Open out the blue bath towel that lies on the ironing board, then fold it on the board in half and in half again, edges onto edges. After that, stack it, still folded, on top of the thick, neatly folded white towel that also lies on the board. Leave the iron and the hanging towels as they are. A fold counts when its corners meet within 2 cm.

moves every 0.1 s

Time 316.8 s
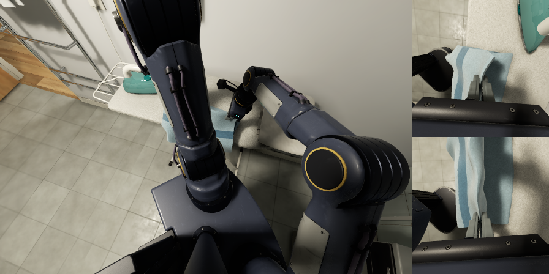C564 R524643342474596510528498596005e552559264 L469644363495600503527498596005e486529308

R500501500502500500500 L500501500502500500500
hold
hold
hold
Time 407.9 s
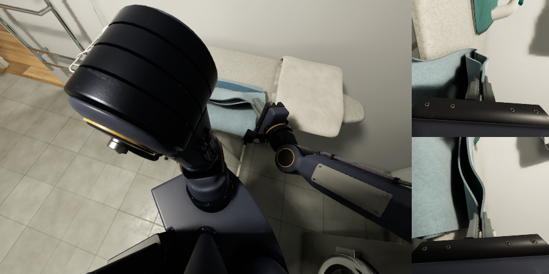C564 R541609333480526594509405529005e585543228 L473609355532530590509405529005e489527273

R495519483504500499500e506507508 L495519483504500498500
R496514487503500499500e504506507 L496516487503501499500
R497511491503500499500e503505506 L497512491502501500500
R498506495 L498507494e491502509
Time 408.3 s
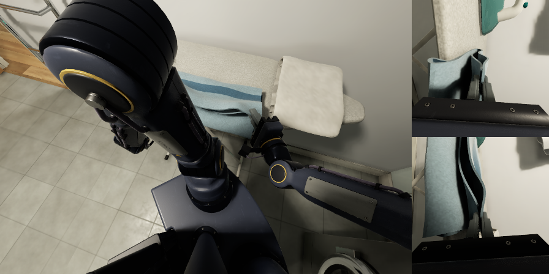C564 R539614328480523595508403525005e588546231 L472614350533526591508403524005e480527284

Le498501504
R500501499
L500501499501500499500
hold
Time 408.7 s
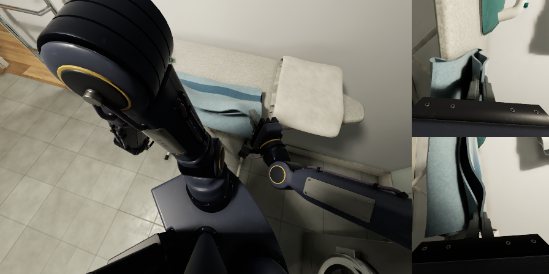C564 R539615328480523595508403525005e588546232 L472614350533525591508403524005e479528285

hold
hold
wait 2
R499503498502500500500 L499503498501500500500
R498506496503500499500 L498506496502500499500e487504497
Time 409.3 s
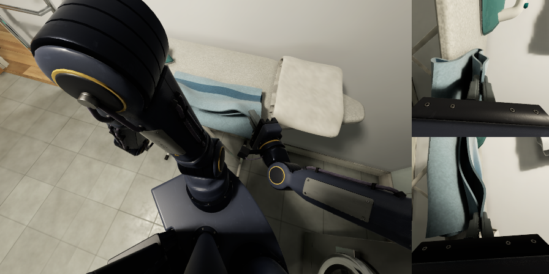C564 R539615328480521596508403523005e588547232 L471615350533525591508403523005e478528284

R497509494503500499500 L497509494504500499500e476508487
R496511492504500499500 L496512492504500499500e468512475
R496512492504500499500 L496512492504500499500
R497511493504500499500 L497512493503500499500
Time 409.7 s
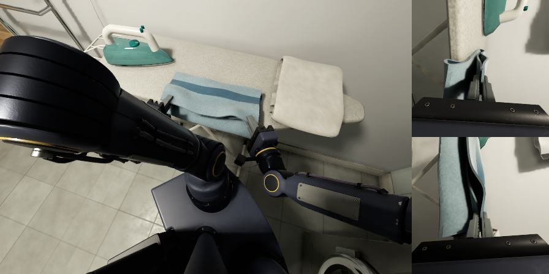C564 R538619325480518596507402519005e589550237 L470619347533519592506402518005e465533275

R498509494503500499500 L499510495502500499500
R499507496502500499500 L499507496
L499504497501500500500
R500502498501500500500 L500502498
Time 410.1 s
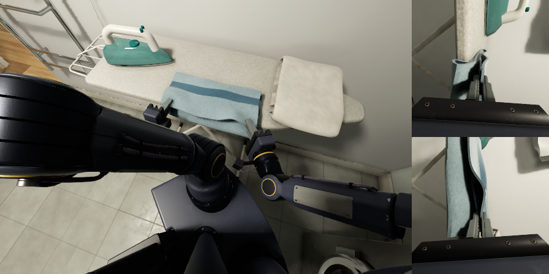C564 R537622324480515597505402517005e590553240 L470622346533517593506401516005e458538269

hold
hold
R500500500
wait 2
R502494504498500501500 L501494505498500500500
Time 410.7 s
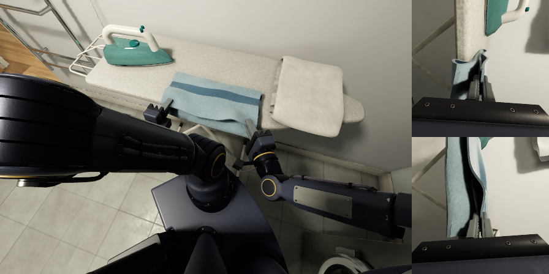C564 R537622324480515597505401516005e590553240 L470622346533517593506401516005e458538269

R504488510495500501500 L503487510495500501500
R505487511494500501500 L504486511494500502500
R504488510495500502500 L504488510496500502500e547481544
R503489509495500502500 L503489509496500501500e541489526
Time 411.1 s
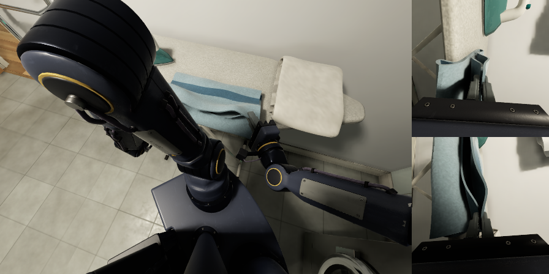C564 R538617328480521596507403523005e588548234 L471617350533525591508403524005e476528287

R503488508495500502500 L503490509496500501500e535492499
R503488508495500502500 L503489508496500501500e527495473
R505485512493500502500 L504485511494500502500e526500448
R506479517490500502500 L506480517491500503500e526505437
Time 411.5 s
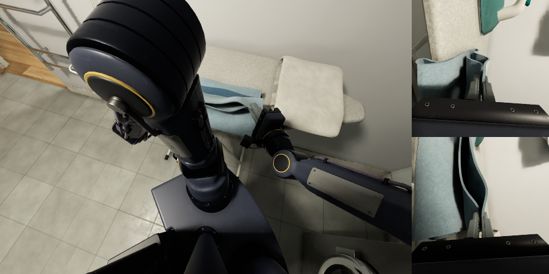C564 R540611333479529593510406531005e585543229 L473611355533533589510406531005e489527278

R508476521488500503500 L507475521489499504500e527506452
R508475525488500504500 L507473525488499505500e526504476
R510476529488500504500 L509475529488500504500
R510477531488500504500 L511478532489500504500
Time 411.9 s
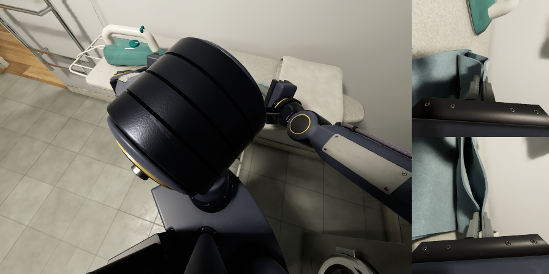C564 R544600344477543587515413547005e577538227 L476600366529550582516413547005e498528266

R510478533488500504500 L511479534489500503500
R510482532489500503500 L511481533489500503500
R511483534489500503500 L512483535489500503500
R512486536489500503500 L512486536489500503500
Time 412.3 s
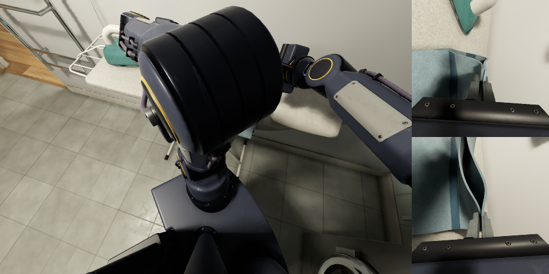C564 R549591359474556578520424561005e569540237 L481591381526564572520424561005e502527275

R512491536490500503500 L512491536490500503500
R512495536492500503500 L512495535491500502500
R511499532493501502500 L510499531493500502500
R509500527494501502500 L509501527495500502500
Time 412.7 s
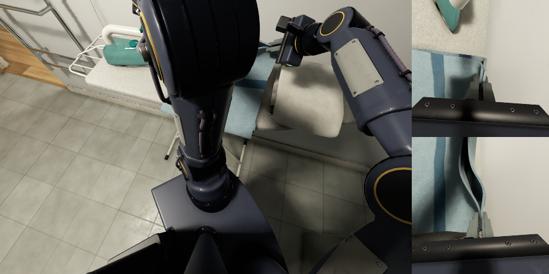C564 R553589373472564571523433570005e565552255 L486589395524574563523433570005e499526288

R506500522496500502500 L507501522496500501500
R506500515498500501500 L505500515497500501500
R504501509498500501500 L503500509
L501501503499500500500
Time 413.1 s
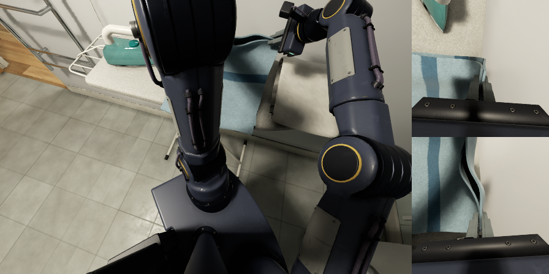C564 R556589382470569566524438575005e563566267 L489589404522578558525438574005e496526295

hold
hold
hold
hold
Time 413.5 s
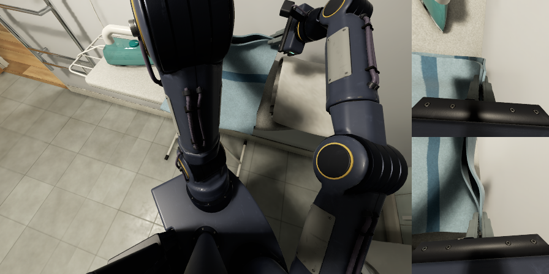C564 R556589382470568566524438575005e562567267 L489589404522578558524438574005e495526296

hold
hold
hold
hold
R499500497
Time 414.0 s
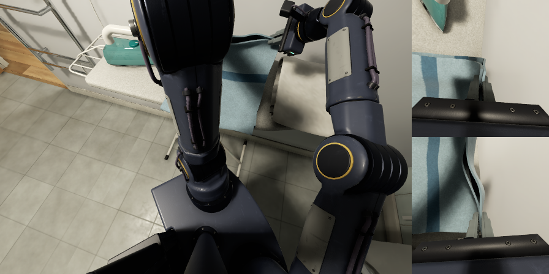C564 R556589382470568566524438575005e562567267 L489589404522578558524438574005e495526296

hold
hold
hold
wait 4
R500500499 L500498500
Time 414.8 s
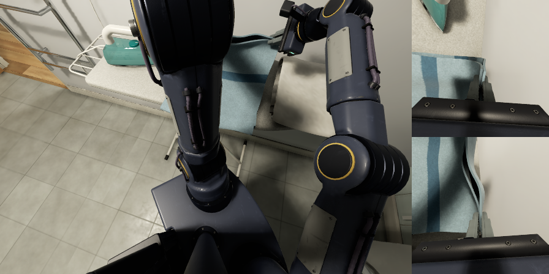C564 R556589382470568566524438575005e562566267 L489589404522578558524438574005e495526296

R500498500 L500497501
R500497501 L501496502
R500496501501500499500 L501495503501500500500
R500496501 L501494504
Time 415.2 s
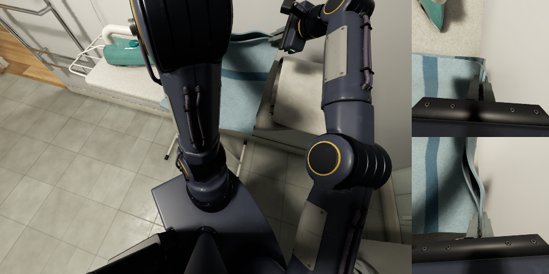C564 R556588383470568567524438575005e561571270 L489587406522578558525437574005e495526296

R500496500 L501494503
R500499499501500500500 L501496502
R500498498 L500497501
R500499497
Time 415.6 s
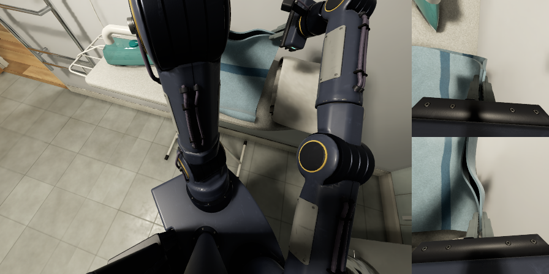C564 R557586384471568568524437574005e560575272 L490585407522578559525437574005e494526297

hold
hold
hold
hold
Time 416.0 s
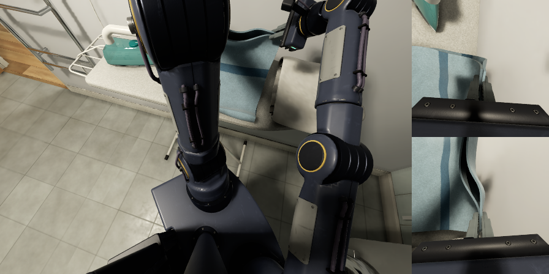C564 R557586384471567568524437574005e560575272 L490585407522578559525437574005e494526297

hold
L499500498
hold
hold
L500500498
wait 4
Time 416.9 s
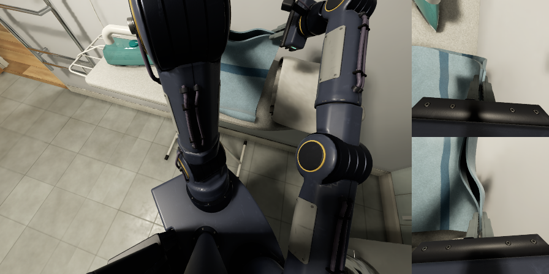C564 R557586384471568568524437574005e560575273 L490585407522578559525437574005e495526297

R498495492499500500500e501487493 L497495493
R496488487e503472484 L495489486e510499491
R494479479499500500500 L493481478499499500500
R493476474498500501500 L492477474498500500500
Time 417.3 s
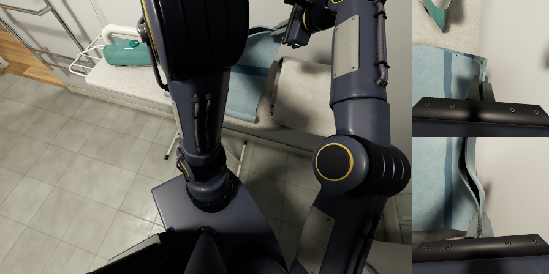C564 R555581380471568567524437574005e561565267 L488581402522578559524437574005e498526293

R492474472 L492476473498500500500
R491474472498500501500 L491476473498500501500
R492473472 L491476472498500501500
R492473473498500500500 L491475472498500501500
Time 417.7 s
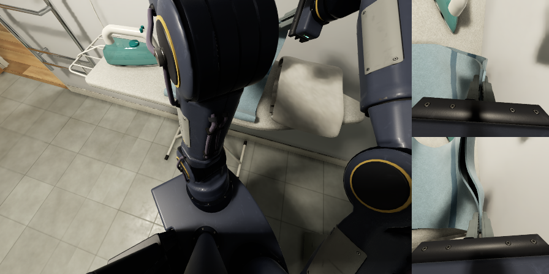C564 R552568368470569566525439576005e561552256 L484569390521580557525440576005e503526286

R491473472498500500500 L491475472498500500500
R491475473498500500500 L491476473498500500500e509501492
R492475472498500501500 L491475473498500501500
R492474472497500501500 L491475473497500501500
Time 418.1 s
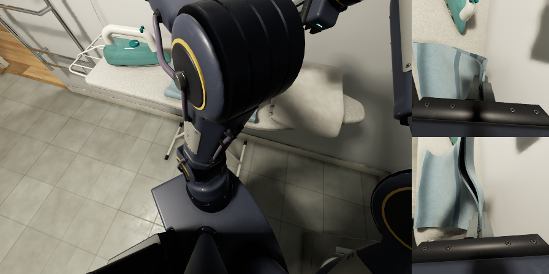C564 R548557357470571564526442577005e560543247 L480557379520581555525442577005e507526281

R491474472 L492475473
R491475473498499501500 L491476473497500500500
R491475472498499501500 L491475472497500501500
R492476473497500501500 L492476473
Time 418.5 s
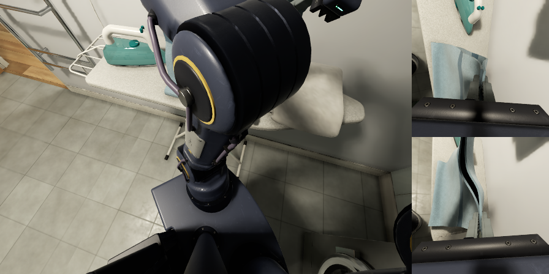C564 R544546346468572561526444579005e558539240 L477546367520583552526445579005e508527278

R491476472 L492476473498500501500
R491476470497500501500 L491477471497500501500e499500502
R490478468 L490479470497500500500e499500502
R490481468498500501500 L490481469498500500500
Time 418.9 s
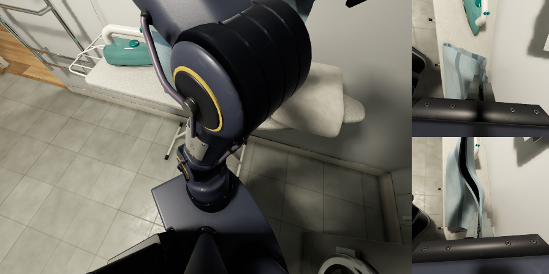C564 R540535334468574559527447581005e556535234 L473536355519585549526447581005e508527277

R489483466498500500500 L489483467498500501500
R490486466498500500500 L489486467498500501500
R489492465498500501500 L489493467498500500500
R489499465 L489500465
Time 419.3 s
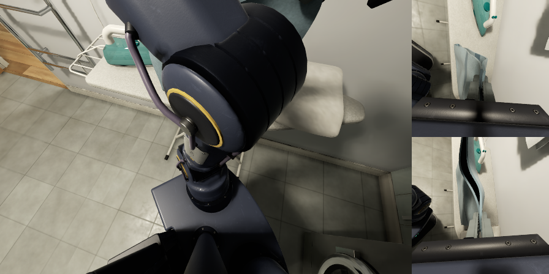C564 R536530320467575558527449582005e555530222 L468532342518586548526449582005e506527274

R490510467 L490510467
R492520471 L492520472500500500500e510505484
R495527481501499499500 L495527482501500500500
R498528491502499499500 L498527492501500500500
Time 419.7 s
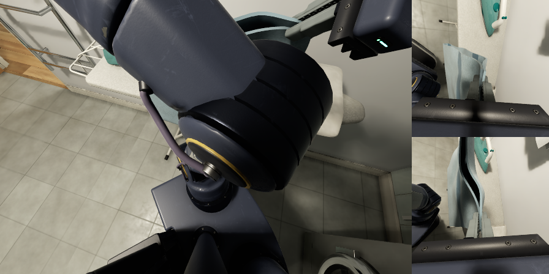C563 R533538310468575558526448581005e556527206 L465540332519585549526448581005e510529267

R499524497 L499524497501500500500
R500518498501500500500 L499518499501500500500
R500510499 L499509499
L500503499
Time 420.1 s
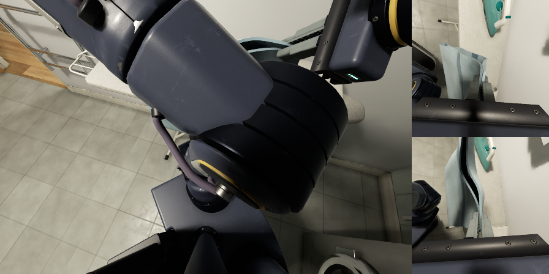C563 R533545310468574559526447580005e557527201 L465546332519585550526447580005e512530263

hold
hold
hold
hold
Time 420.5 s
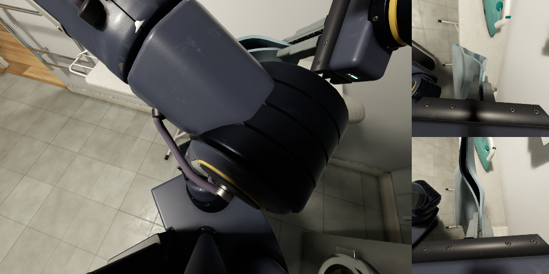C564 R533545310468574559526447581005e557527201 L465546332519585550526447580005e512530263

L500501500
hold
hold
hold
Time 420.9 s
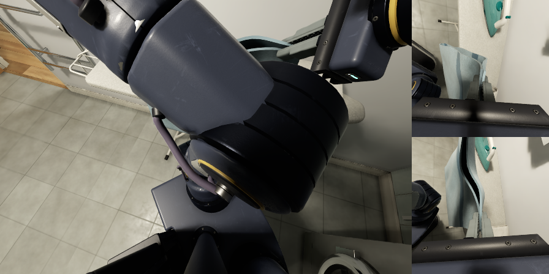C564 R533545310468574559526447581005e557527201 L465546332519585550526447580005e512530263

hold
hold
hold
hold
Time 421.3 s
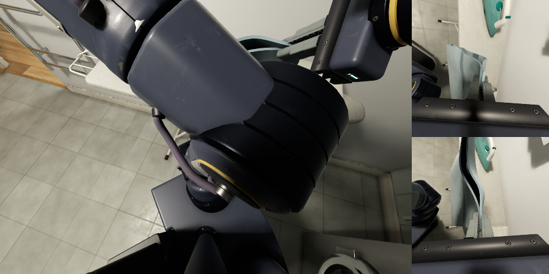C564 R533545310468574559526447581005e557527201 L465546332519585550526447580005e512530263

hold
hold
hold
hold
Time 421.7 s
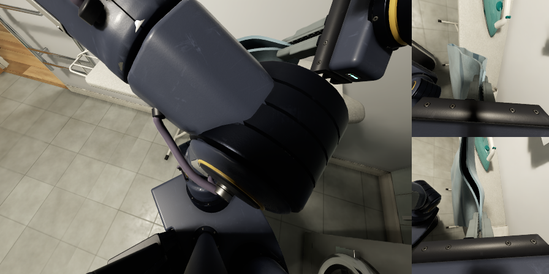C564 R533545310468574559526447581005e557527201 L465546332519585550526447580005e512530263

hold
hold
R502502506 L502502505501500500500
R504503512501500499500 L504503512
